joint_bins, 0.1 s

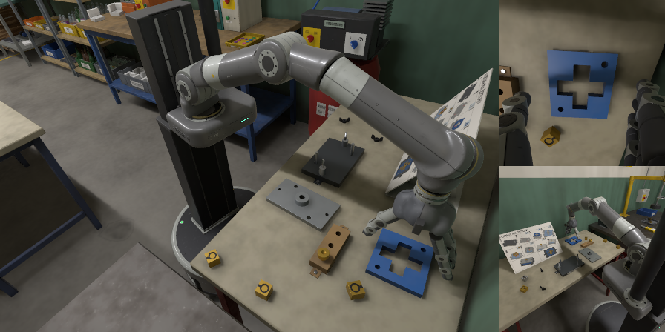R joints -9 61 -7 48 -17 84 -38, 799 75 79, 0 0 -100, 96 28 0, 152, tips 0 -91 176, 30 91 180, 0 90 179, -30 90 180. Torso joints 710. Base. Camera 907 -425 725, -62 43 -66, 64 76 -10

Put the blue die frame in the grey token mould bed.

128 130 129 129 129 124 130 251 128 129 128 128 128 128 128 128 128 128 128 128 128 128 128 128
